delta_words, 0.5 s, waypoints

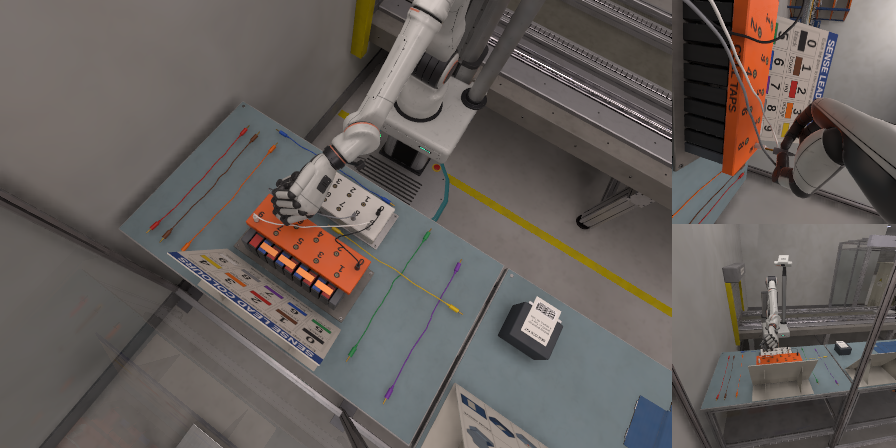R -118 907 395, -85 52 6, -8 -1 -100, 0, tips 24 50 154, 26 77 156, 9 64 89, -14 61 80, -32 60 72. Base. Camera 1113, 5 94 35, 100 -5 0

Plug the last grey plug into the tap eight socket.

R left 3 down 10 near 6 ccw 1 tipleft 1t500503499i500496499m500499502r500500502l501499502 B500500500
